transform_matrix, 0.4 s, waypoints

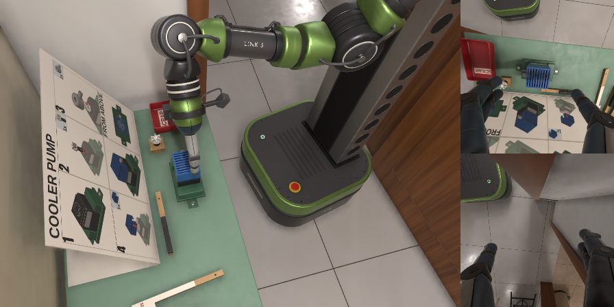R 453 -357 743, 0 0 -100, 100 0 0, 126, tips 0 -75 146, 12 74 147, -12 74 147. L 623 160 948, 0 0 -100, 19 98 0, 110, tips 0 64 146, 12 -63 147, -12 -63 147. Camera 780 554 1624, -29 -42 -86, -89 45 8
right matrix: 0.000 1.000 -0.002 0.453 1.000 0.000 0.001 -0.357 0.001 -0.002 -1.000 0.743; gripper: 0.126; thumb: 0.000 -0.075 0.146; index: 0.012 0.074 0.147; middle: -0.012 0.074 0.147
left matrix: -0.981 0.192 -0.001 0.623 0.192 0.981 0.003 0.160 0.001 0.003 -1.000 0.948; gripper: 0.110; thumb: 0.000 0.064 0.146; index: 0.012 -0.063 0.147; middle: -0.012 -0.063 0.147

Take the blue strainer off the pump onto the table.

right matrix: -0.001 1.000 -0.001 0.453 1.000 0.001 0.000 -0.357 0.000 -0.001 -1.000 0.714
left matrix: -0.981 0.193 0.000 0.622 0.193 0.981 0.003 0.161 0.000 0.003 -1.000 0.919; index: 0.012 -0.063 0.146; middle: -0.012 -0.063 0.146
